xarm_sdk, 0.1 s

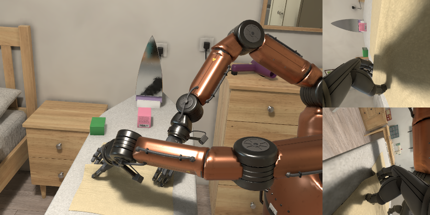R 539 108 891, 41 5 -91, 1 100 6, 47, tips 9 11 104, 17 73 105, 4 68 105, -10 68 102. L 729 101 891, 60 -7 -80, 0 100 -9, 40, tips 10 -15 104, 17 -67 105, 4 -68 105, -10 -69 102. Camera 519 978 1465, 4 -92 -38, -100 -6 5
right.set_servo_cartesian([539.1, 107.9, 891.2, 176.2, 24.1, 177.9])
right.set_gripper_position(491)
right.move_thumb(8.7, 11.5, 103.8)
right.move_index(16.9, 73.3, 105.3)
right.move_middle(3.5, 68.0, 105.3)
right.move_ring(-10.3, 68.2, 102.2)
left.set_servo_cartesian([729.2, 101.3, 891.4, -173.9, 36.3, -176.1])
left.set_gripper_position(424)
left.move_thumb(10.5, -14.9, 103.9)
left.move_index(17.4, -67.1, 105.2)
left.move_middle(3.6, -68.4, 104.9)
left.move_ring(-10.3, -68.5, 102.2)

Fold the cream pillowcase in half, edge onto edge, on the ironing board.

right.set_servo_cartesian([539.0, 105.9, 884.8, 176.6, 23.6, 178.3])
right.set_gripper_position(317)
right.move_thumb(12.9, 14.4, 104.0)
right.move_index(18.1, 69.1, 105.5)
right.move_middle(3.5, 64.7, 105.3)
right.move_ring(-10.4, 65.0, 102.2)
left.set_servo_cartesian([729.9, 102.4, 887.8, -173.7, 36.0, -176.0])
left.set_gripper_position(387)
left.move_thumb(12.5, -18.9, 103.9)
left.move_index(18.1, -64.3, 105.2)
left.move_middle(2.6, -68.4, 104.9)
left.move_ring(-10.3, -63.5, 102.2)
